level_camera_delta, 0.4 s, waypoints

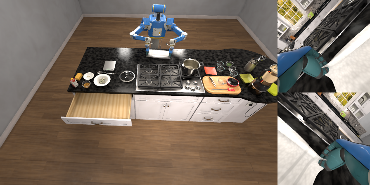R 132 1371 1819, 0 100 -1, -15 -1 -99, 4, tips 15 39 122, 20 58 124, 4 59 124. L 473 1371 1767, 0 100 -1, 15 1 99, 5, tips 16 -39 122, 20 -58 124, 4 -60 124. Base. Camera 2349, -1 79 61, 100 1 0

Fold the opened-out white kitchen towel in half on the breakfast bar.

R513474574501500500496t500505498i500494498m500499500 L513474574501500500495t501494498i500506498m500503499 B500500500
